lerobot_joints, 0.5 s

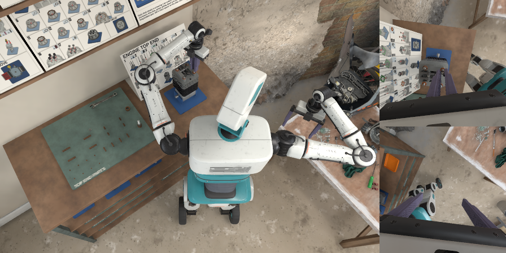R joints 74 108 -57 135 -63 105 -119, 196 -388 179, -18 10 -98, -50 -87 0, 128. L joints 115 24 -92 76 -70 104 13, 502 131 285, 0 0 -100, -64 -77 0, 12. Torso joints 401. Base. Camera -430 190 1465, 45 -2 -89, -1 -100 2
{"right_j1.pos": 74.0, "right_j2.pos": 108.4, "right_j3.pos": -56.6, "right_j4.pos": 134.6, "right_j5.pos": -63.1, "right_j6.pos": 105.1, "right_j7.pos": -118.9, "right_grip.pos": 100, "left_j1.pos": 115.0, "left_j2.pos": 24.5, "left_j3.pos": -92.2, "left_j4.pos": 75.6, "left_j5.pos": -69.6, "left_j6.pos": 103.6, "left_j7.pos": 13.4, "left_grip.pos": 10, "t1.pos": 401.1, "forward.pos": 0.0, "left.pos": 0.0, "turn_left.pos": 0.0}

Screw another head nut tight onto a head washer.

{"right_j1.pos": 74.0, "right_j2.pos": 108.4, "right_j3.pos": -56.6, "right_j4.pos": 134.6, "right_j5.pos": -63.1, "right_j6.pos": 105.1, "right_j7.pos": -118.9, "right_grip.pos": 100, "left_j1.pos": 114.5, "left_j2.pos": 25.1, "left_j3.pos": -92.3, "left_j4.pos": 76.8, "left_j5.pos": -69.9, "left_j6.pos": 103.0, "left_j7.pos": 13.8, "left_grip.pos": 0, "t1.pos": 401.1, "forward.pos": 0.0, "left.pos": 0.0, "turn_left.pos": 0.0}
